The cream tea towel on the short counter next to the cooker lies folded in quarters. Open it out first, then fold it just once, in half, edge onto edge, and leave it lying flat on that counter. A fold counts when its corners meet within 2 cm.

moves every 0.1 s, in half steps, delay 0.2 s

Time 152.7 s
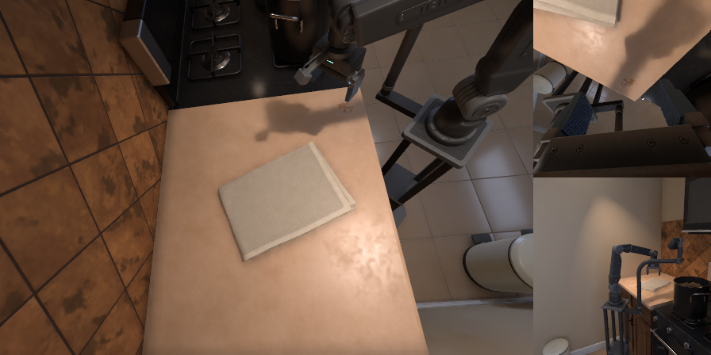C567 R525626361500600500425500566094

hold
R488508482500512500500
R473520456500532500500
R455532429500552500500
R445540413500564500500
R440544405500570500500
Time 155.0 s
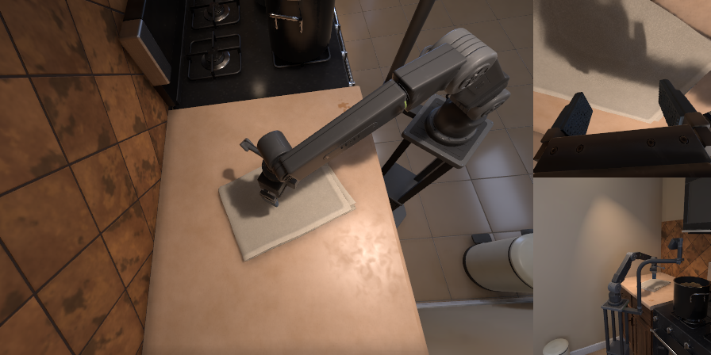C567 R491654307500600500551500586094

R500568500
R500552500
R500534500
R500522500
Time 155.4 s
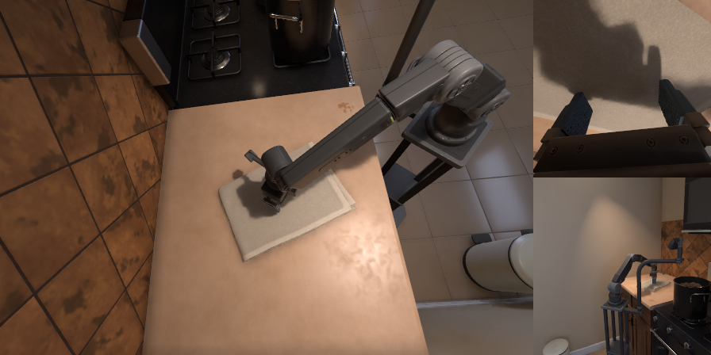C567 R491667307500600500551500586094

R500514500
R500510500
R500508500
hold
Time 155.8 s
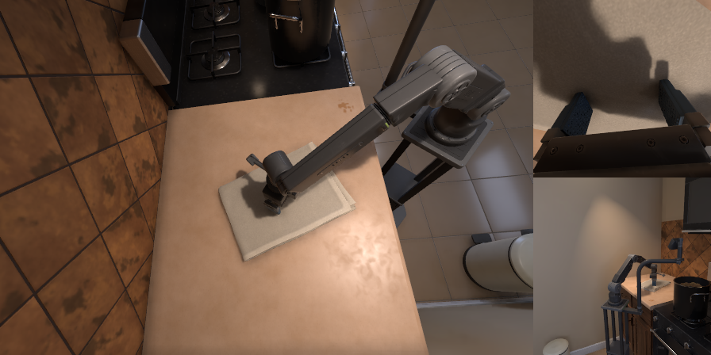C567 R491672307500600500551500586094

hold
R510502510500490500500
R524500522500480500500
R537500537500466500500
R547502547500456500500
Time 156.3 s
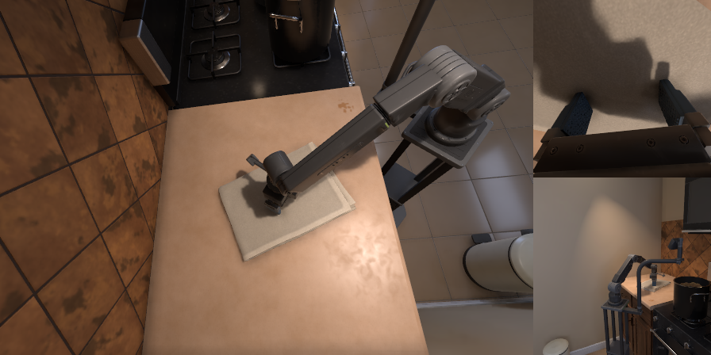C567 R491672308500600500548500588094

R553502551500452498500
R553502551500452498500
R553502551502450498500
R553502553502450500500
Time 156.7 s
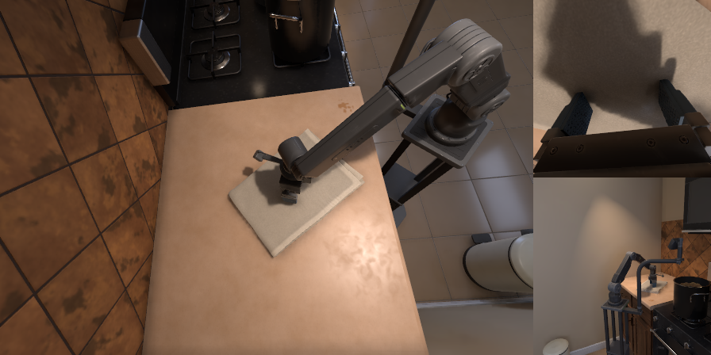C567 R500672316500600500522501598094

R553502553500452500500
R553502551500452498500
R553502551500450498500
R553502551502450500500
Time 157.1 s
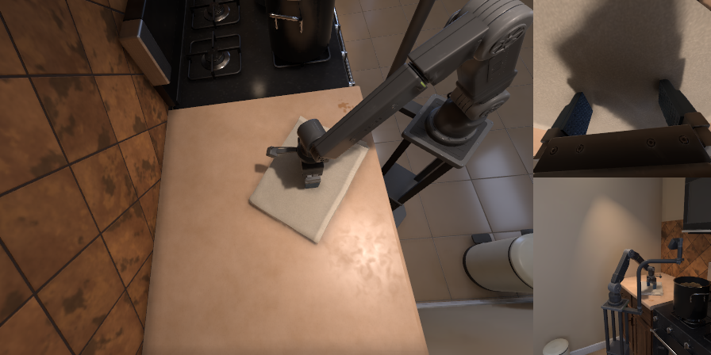C567 R511672327499600500486500599094

R551502551502452500500
R549502551500454498500
R543502541500460498500
R532502531502470500500
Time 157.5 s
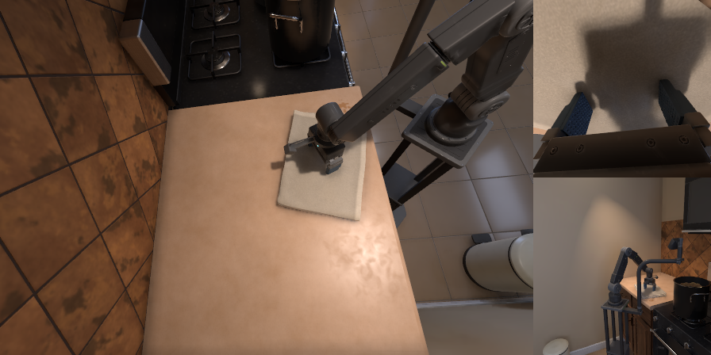C567 R522672337499600500453500588094

R518498516502484500500
R506492506
R502476502
R500458504500502500490
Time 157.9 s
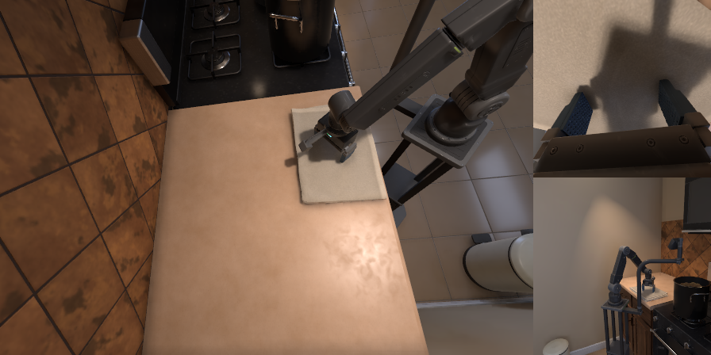C567 R528671344499600500435500576094

R500446524498510500460
R503444548496522498500
R507454578494540498500
R508468602494552498500
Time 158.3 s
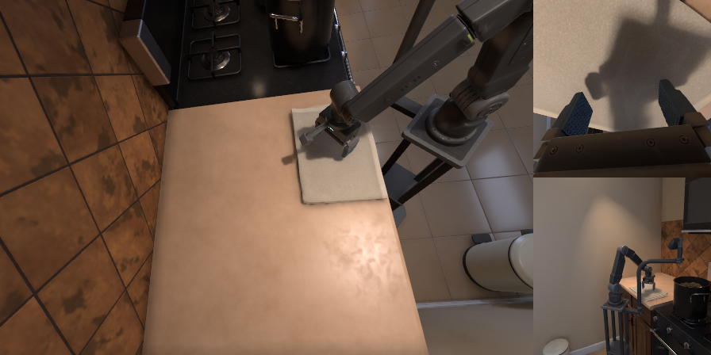C567 R529664346500600500437500577094

R508488616496558498500
R508504616496558498500
R508516596496550496500
R505522570496536496500
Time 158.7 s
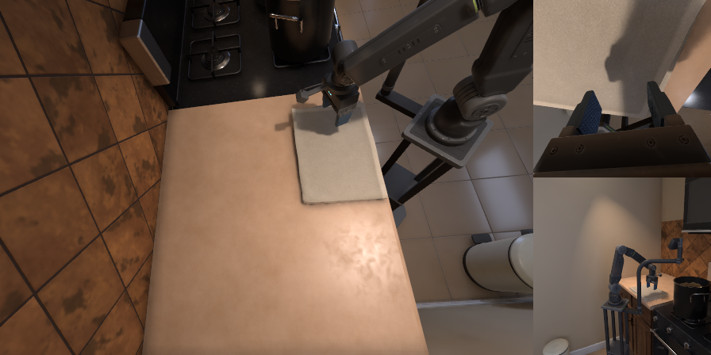C567 R530657366500600495466505594061

R503516536498520498500
R502506512
hold
hold
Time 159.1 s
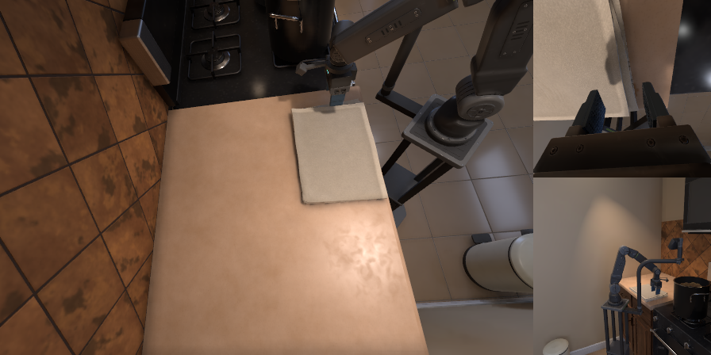C567 R531660381501600492494508599054

R498514498496500500500
R498526494490500500500
R498534494486500500500
R498536494488500500500
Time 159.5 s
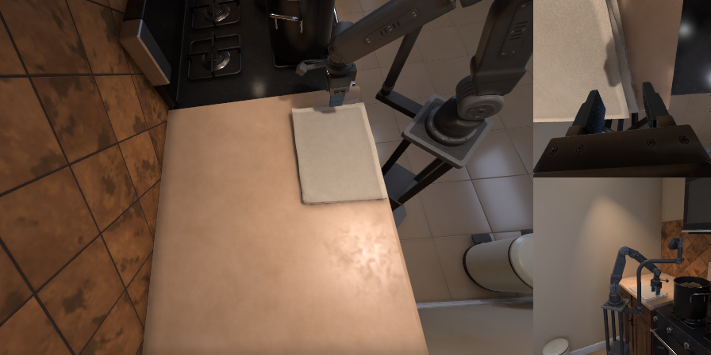C567 R531662381501599490494510599054

R498536496492500500500
R498532498
R500520496
R500510494
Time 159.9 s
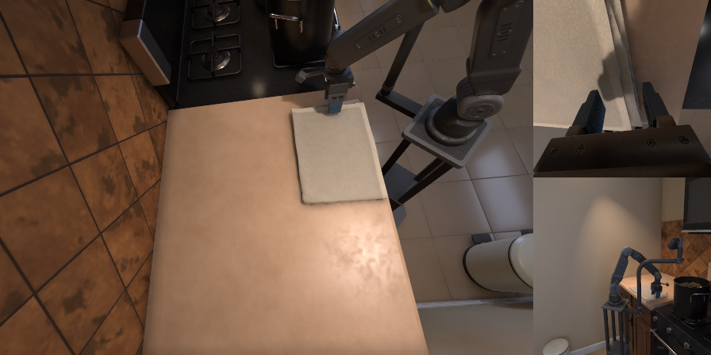C567 R531669380501598482494518598054

R500504486
R502502480
R502500478
R502498478
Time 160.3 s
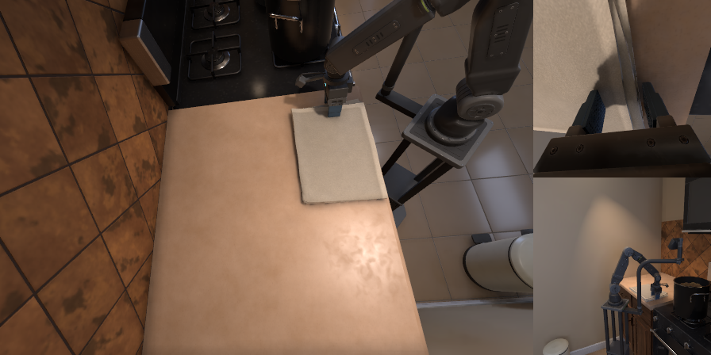C567 R531672378501598482494518598054

R500498478
R500500478
R500500486
hold
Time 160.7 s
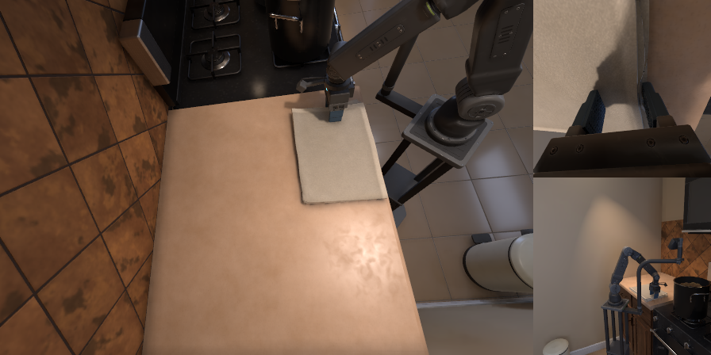C567 R531671373501598483494517598054

hold
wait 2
R500500512
R500498526
R499496532
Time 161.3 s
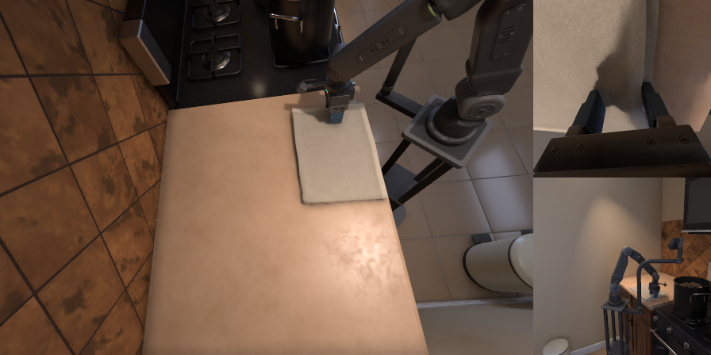C567 R531671372501598482494518598054

R497494532
R498496524
R500500514
R500502506
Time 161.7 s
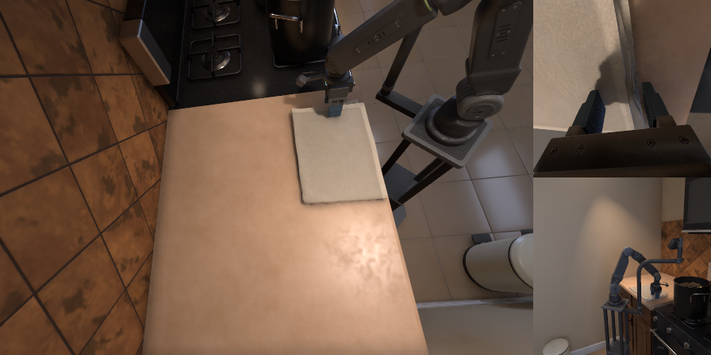C567 R531670379501598482494518598054

hold
hold
R500502488
R502504478
R502504474
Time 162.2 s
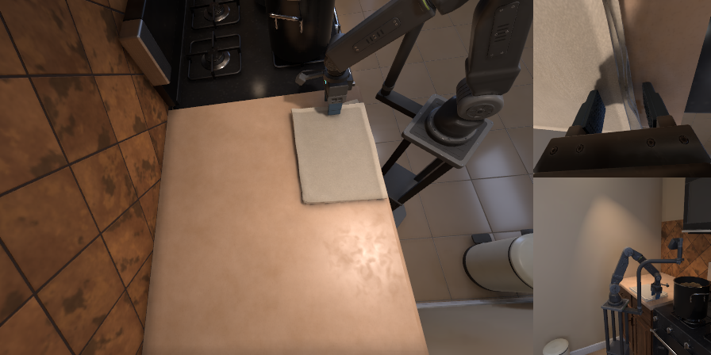C567 R531671380501598482494518598054

R500502476
R500500480
R500500482
R500500482
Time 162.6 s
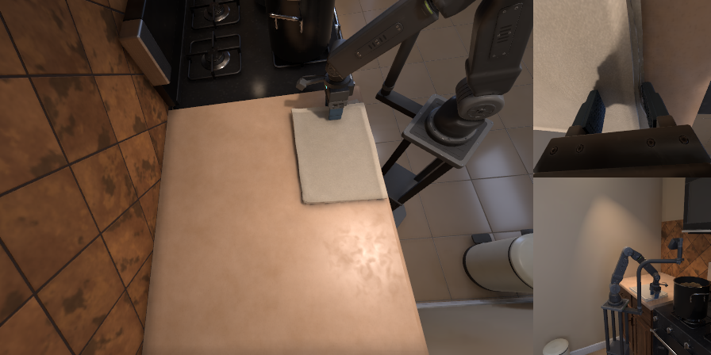C567 R531671375501598483494517598054

R502498484
R502498490
hold
hold
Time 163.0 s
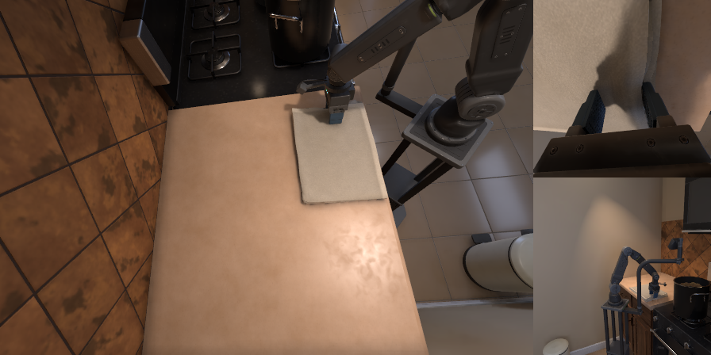C567 R532671371501598483494517598054

hold
R500500500500500500460
R500500500500500500460
R500500500500500500460
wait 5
R500500500500500500460
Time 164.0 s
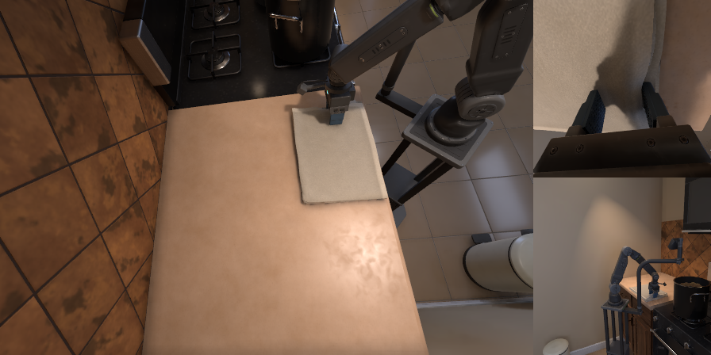C567 R532671371501598483494517598051

R500500500500500500490
R500500500500500500490
R500500500500500500490
R500500500500500500493
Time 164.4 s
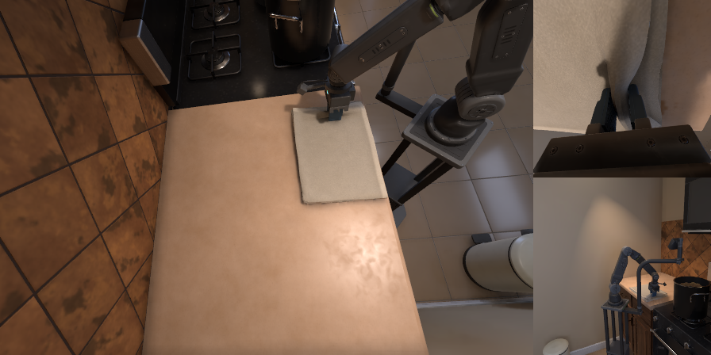C567 R532671371501598482494518598016

R500500500500500500490
R500500500500500500490
R500500500500500500492
R500500500500500500495
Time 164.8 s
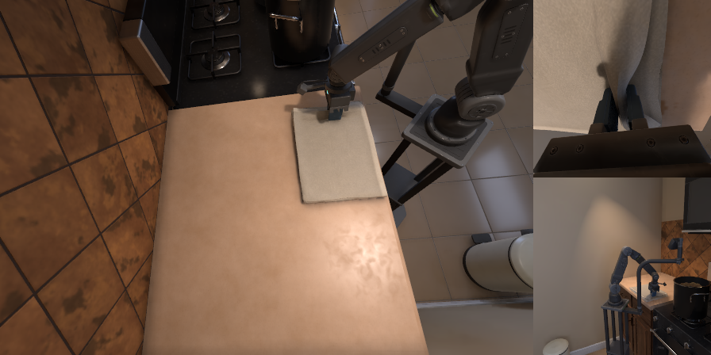C567 R532671371501598482494518598012

R500502500500500500493
R500502500500500500493
R500500500500500498493
R500500500500500500495
